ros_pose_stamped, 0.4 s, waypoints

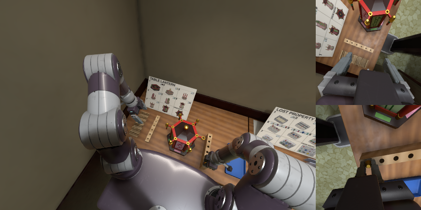R 297 -202 893, 0 8 -100, 100 1 0, 20. L 347 279 1131, 7 -35 -93, -98 -21 0, 94. Base. Camera 9 29 1812, 53 23 -81, 39 -92 0
right_pose: {position: {x: 0.2971, y: -0.2021, z: 0.8927}, orientation: {x: -0.704, y: -0.709, z: -0.029, w: 0.031}}
right_gripper: {position: 0.0196}
left_pose: {position: {x: 0.3471, y: 0.2794, z: 1.1313}, orientation: {x: 0.765, y: -0.618, z: 0.141, w: 0.114}}
left_gripper: {position: 0.0940}
base: {forward: 0.0000, left: 0.0000, turn_left: 0.000}

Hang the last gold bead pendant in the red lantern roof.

right_pose: {position: {x: 0.2959, y: -0.2014, z: 0.9256}, orientation: {x: -0.704, y: -0.709, z: -0.031, w: 0.029}}
right_gripper: {position: 0.0000}
left_pose: {position: {x: 0.3469, y: 0.2791, z: 1.1315}, orientation: {x: 0.765, y: -0.618, z: 0.141, w: 0.114}}
base: {forward: -0.0004, left: 0.0000, turn_left: 0.000}
